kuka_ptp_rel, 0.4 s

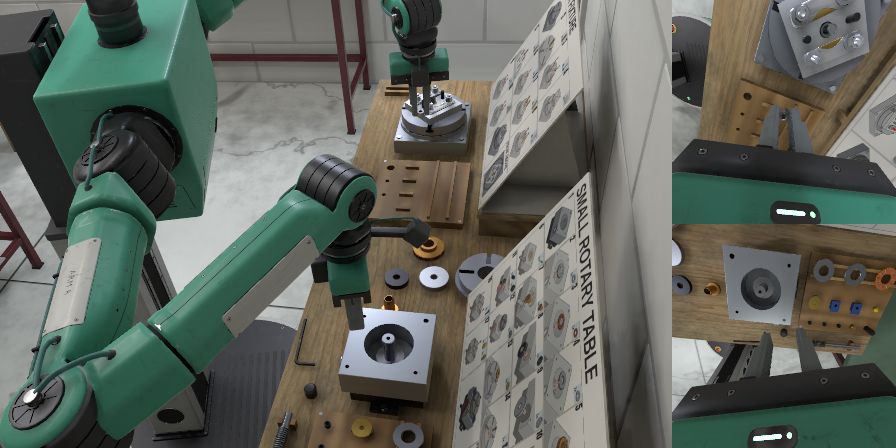R joints 108 90 -94 131 -81 100 -139, 377 -421 204, 0 0 -100, 3 -100 0, 30. L joints 104 38 -107 110 -82 79 155, 540 150 134, 0 0 -100, 100 -6 0, 12. Torso joints 639. Base. Camera 410 -1024 906, -5 74 -67, 99 -4 -12

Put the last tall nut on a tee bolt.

R: PTP_REL {A1 0.06, A2 -0.03, A3 0.05, A4 -0.08, A5 0.09, A6 0.09, A7 -0.03}
R: GRIP(30.2)
L: PTP_REL {A1 0.59, A2 5.13, A3 -1.52, A4 -3.58, A5 0.01, A6 0.30, A7 1.16}
L: GRIP(0.2)
SET_torso({t1 -0.9})
